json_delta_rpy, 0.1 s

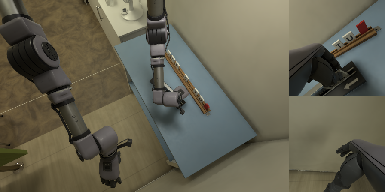R 618 76 210, 0 0 -100, 100 0 0, 96, tips 15 -12 123, 26 105 124, 5 106 125, -16 106 122, -40 102 103. L 239 417 64, -11 -3 -99, 64 -77 -5, 2, tips 15 -37 124, 21 -54 125, 5 -54 124, -12 -43 55, -28 -40 51. Base. Camera 571 204 939, -38 -1 -93, 1 100 -1

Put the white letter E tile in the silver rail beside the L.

{"left": {"position": {"x": -1.3, "y": -0.7, "z": -0.4}, "grip": 0.00, "middle": {"middle_x": 0.0, "middle_y": 1.2, "middle_z": -0.8}}}
